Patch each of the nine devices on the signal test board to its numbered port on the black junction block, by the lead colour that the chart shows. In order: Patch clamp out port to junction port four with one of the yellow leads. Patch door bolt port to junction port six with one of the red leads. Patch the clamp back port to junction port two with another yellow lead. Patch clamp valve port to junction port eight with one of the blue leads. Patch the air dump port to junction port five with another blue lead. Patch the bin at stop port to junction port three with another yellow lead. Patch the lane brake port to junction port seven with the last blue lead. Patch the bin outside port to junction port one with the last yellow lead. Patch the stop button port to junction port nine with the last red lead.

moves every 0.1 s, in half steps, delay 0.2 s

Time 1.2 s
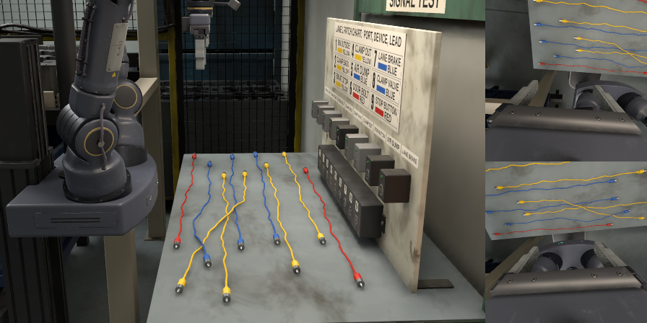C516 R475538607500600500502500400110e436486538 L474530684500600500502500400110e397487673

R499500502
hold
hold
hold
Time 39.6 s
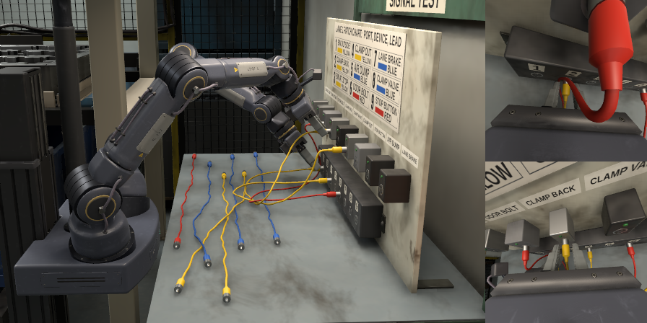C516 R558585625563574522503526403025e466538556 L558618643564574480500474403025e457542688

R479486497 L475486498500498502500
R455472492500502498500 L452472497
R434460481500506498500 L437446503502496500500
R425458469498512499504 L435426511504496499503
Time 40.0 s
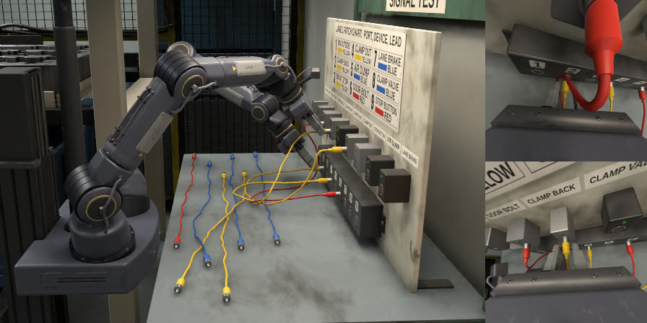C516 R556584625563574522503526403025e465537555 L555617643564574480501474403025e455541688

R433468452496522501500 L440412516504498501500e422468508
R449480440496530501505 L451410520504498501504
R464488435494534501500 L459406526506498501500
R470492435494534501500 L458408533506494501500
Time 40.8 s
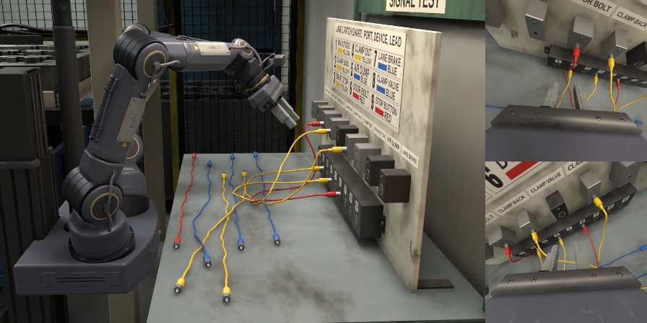C516 R535575603566575493468520408030e446526548 L533582655565575493511481402029e423527685

R479498437495534503500 L477502565507464502500
R479498437495534503500 L480510562505464503500
R479498437495534503500 L479516560505462503500
R479498437495534503500 L481520560504462501500
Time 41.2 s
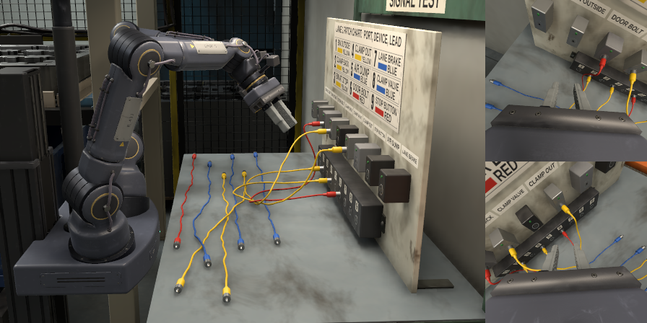C516 R531575589560576474445516418030e444525547 L527580669564576513536486408029e415525682

R479500437495534503500 L483520558504464501500
R479500437495534505500 L481520560505462503500
R479500437497534505500 L481520558505464503500
R479500437497534505500 L481520560503464503500
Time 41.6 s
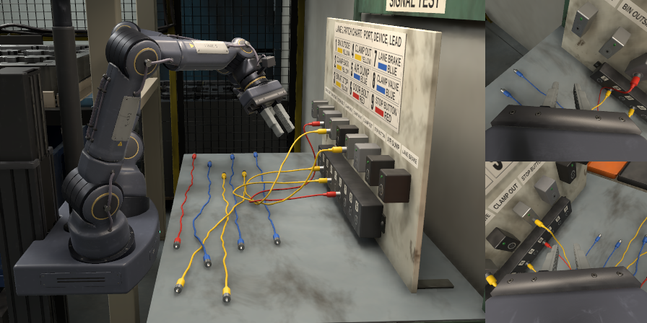C516 R527575576549576457426511434030e442525546 L524584682556576532560489421029e416525682

R479506437497534505500 L481520560503462503500
R479514439497534505500 L481520560503462503500
R482526441497534505500 L483522558503464503500
R483538445497532505500 L483522558503464503500
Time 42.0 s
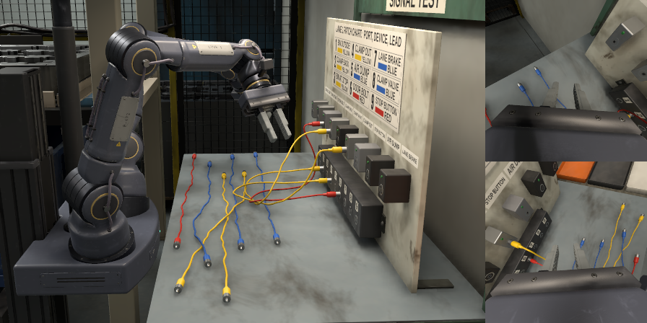C516 R523576563534576445411507455030e443525545 L520589695543577548580492441029e420526684

R484556452497532505500 L482526556503464503500
R485574456499532506500 L482530556503462505500
R491588469499526504500 L486536553501462504500e544520522
R495592481499518502500 L486544546501464504500
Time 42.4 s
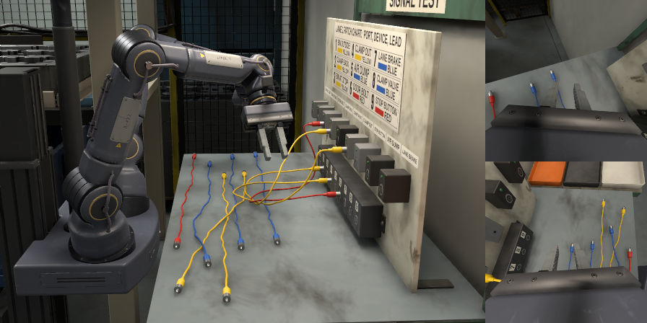C516 R520586552517576437403503478030e445526545 L517595708526577558593495464029e426528686

R495598489500516502500 L487564542501464504500
R498592490500514502500 L493576530501466504500
R498578492500512502500 L495574522501472504500
R499558494500508502500 L496560511500480502500
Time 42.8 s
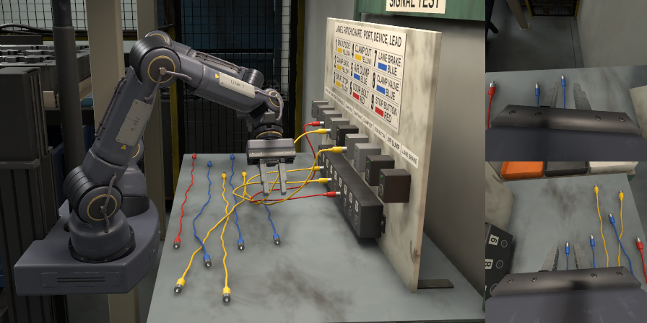C516 R519607548506576435400501492030e453529549 L515607718507577563600499491029e436533690

R497530497 L497530503
R498508499 L498506500502498500500
R498500499502500500500 L498498499
hold
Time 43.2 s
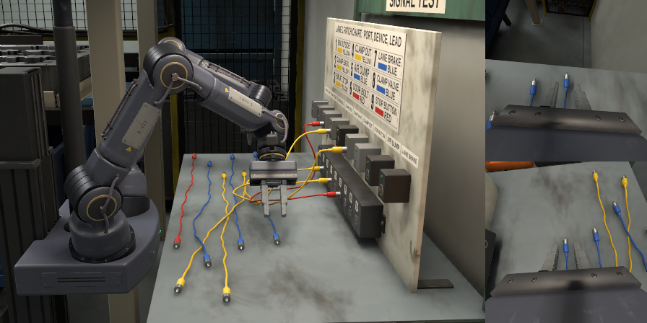C516 R519617547502576435400500497030e459533552 L514617720498577564600500503029e445538692

hold
hold
R499514488e510508491 L499514515
R501532477 L501532531
R503544477 L502542533
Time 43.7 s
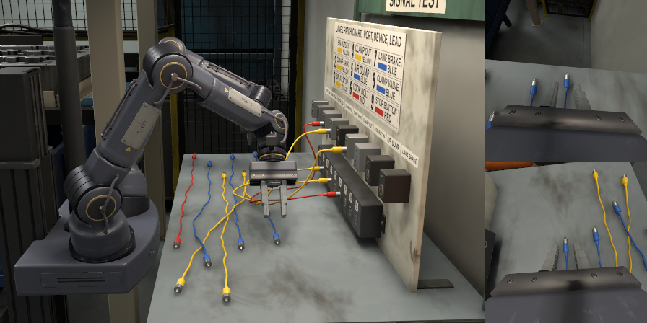C516 R519617547502576436400500497030e459533551 L514617720498577564600500503029e445538692

R502542483 L500542527500502500500
R500538490 L499538515
R499530494 L499530502
R497516497 L498518499
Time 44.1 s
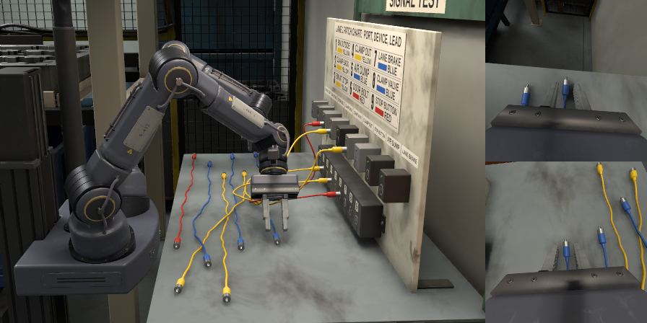C516 R520626543502576435400500497030e463535550 L515626727498577564600500502029e448541695

hold
R498498500
R500500500500500500470 L498498499498500500471
hold
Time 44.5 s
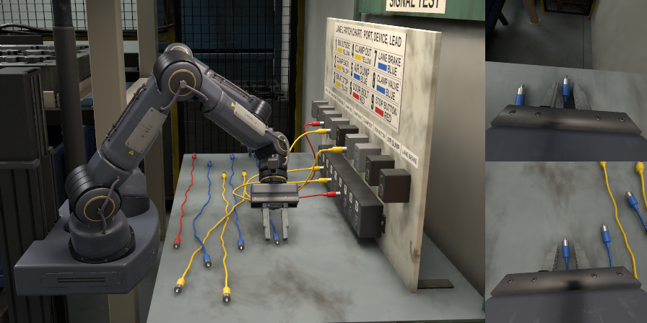C516 R520630542502576435400500497030e465536551 L515630727499577564600500502029e450543696

L498498499500500500500
hold
hold
hold
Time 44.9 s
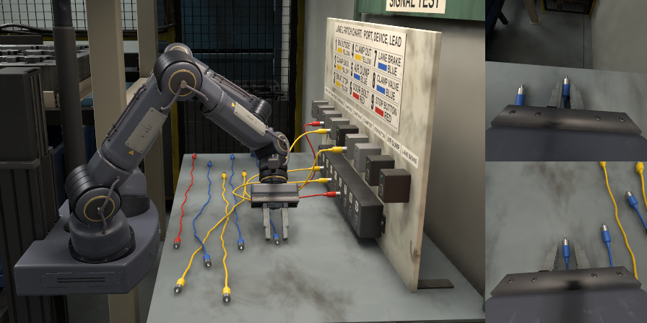C516 R520630542502576435400500497023e465536551 L515630727499577564600500502014e450543696

hold
hold
R498470499502498500500 L500470498500504500500
R498438500502494500500 L500438498500508500500e470480497
R496408501500490500500 L497406497500512500500e455470492
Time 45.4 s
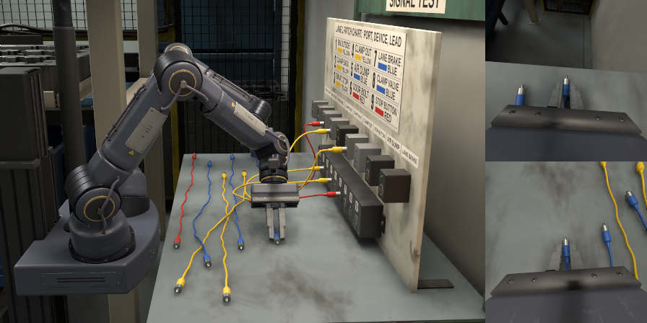C516 R520630542501576435400499497014e465536551 L515630727499577564600501502013e450543696

R498396500498488500500 L497396497500514500500
R500388500500486500500 L501388494500516500500
R500384500500486500500 L501384485502518500500
R500388502498482500500 L502394467502524500500
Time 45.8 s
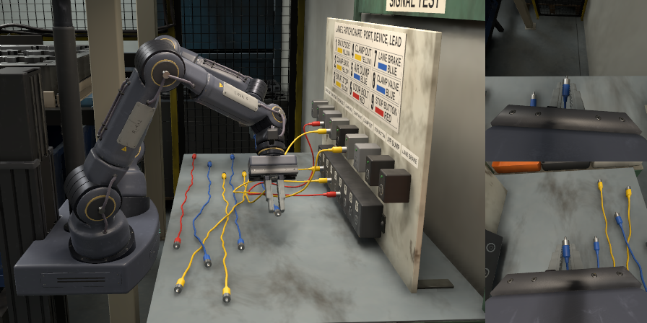C516 R520610543507577436401500489014e456531547 L515610727505577563600500492013e441537693

R503390503498476500500 L505404443500528500500
R508412506500470498500 L508430422500528500500
R511432510500464498500 L510452403500530500500
R513452511500460500500 L511472390500532500500
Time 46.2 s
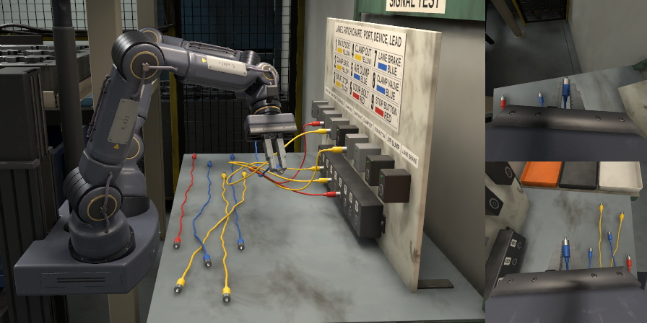C516 R521586544517577438404500474014e445526542 L516588718516577562597500474013e430530688

R513468511500460500500 L510484389500532500500
R515482513500462500500 L512490388500530500500
R515490513500462500500 L512490386500530500500
R515496513500462500500 L511492384500530500500e520502497
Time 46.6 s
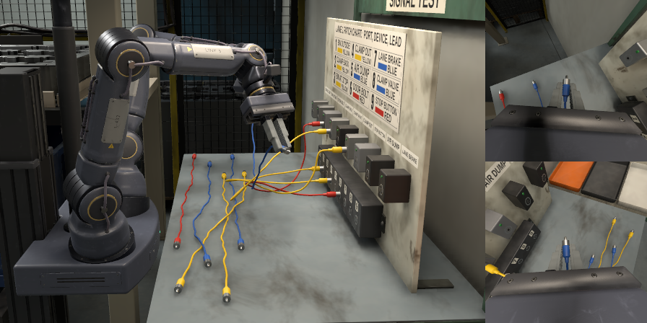C516 R524577547534577445415500447014e438524538 L519583695530577557588501452013e427528685

R513496513501462498500 L512492386498530500500e526504498
R513496513500460500500 L512492386498530500500e532506495
R513496513500460500500 L511490384500532500500
R513498513502460500500 L512490386500532500500
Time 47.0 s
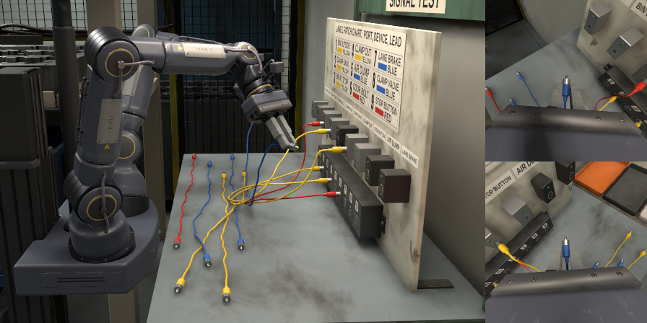C516 R527576549548576457434500425014e434523534 L522581670542577548575501434013e430528684

R514500515502462500500 L512490386500530500500
R515508513500462500500 L512490388500530498500
R517518512500462500500 L512492386500530498500
R515532513500462500500 L510490387498530500500e553514471
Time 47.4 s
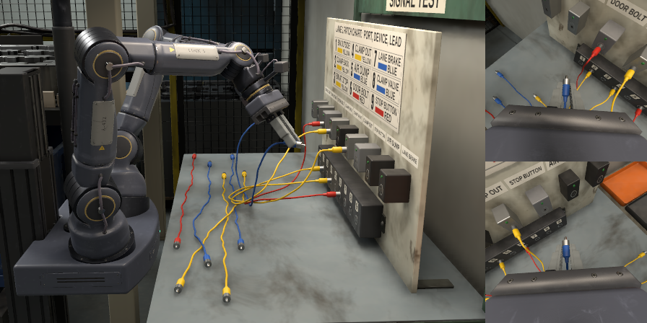C516 R531576553558577473458500409014e429524530 L525579645552577538558501419013e439529680

R517548512500462500500 L510490387498532500500e554516469
R519576510500466500500 L514492388500532498500
R518598506502474500500 L517496389500532498500
R517606502502480500500 L527506397500536500500
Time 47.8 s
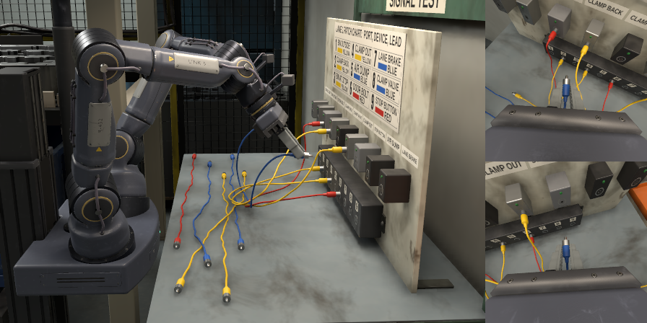C516 R535585555563577490485499401014e429524527 L527578621559577524538500407013e450532674

R519606502500486500500 L539516413500536500500
R532602503500488500500 L564530448500534498500e551534488
R546590503500490500500 L582540480498528499500
R554554503 L581528501498518500500
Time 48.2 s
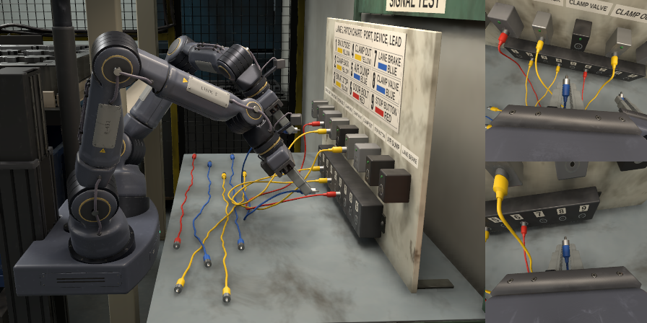C516 R540608556564577499499500400014e437526529 L535580600563577509513501401013e460536664

R554516503 L561508506
R533498500 L534498504
R510496500
L499498502
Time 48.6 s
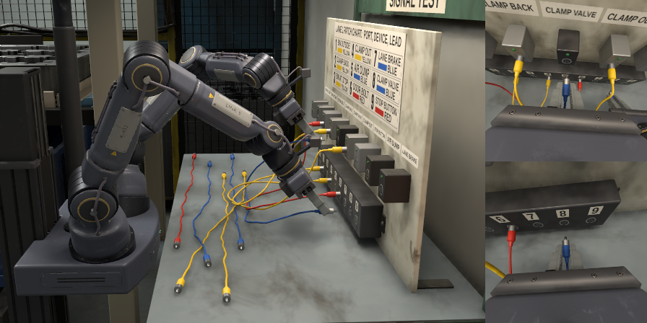C516 R552618556564577502503500400014e451530532 L550585599563577502502500400013e469543663

hold
hold
hold
R499498502
